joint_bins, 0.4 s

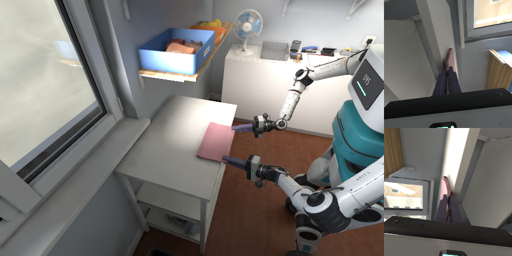R joints 49 34 -111 88 -53 -61 40, 562 -119 795, 95 26 -17, -17 -4 -98, 7. L joints 46 34 -107 88 -52 -62 36, 557 117 794, 96 -22 -18, 17 -3 98, 7. Torso joints 396. Base. Camera 485 739 1545, 28 -70 -66, -94 -35 -2

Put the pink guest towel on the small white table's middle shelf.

138 139 125 156 133 118 116 11 137 138 125 156 135 117 114 8 127 128 128 128
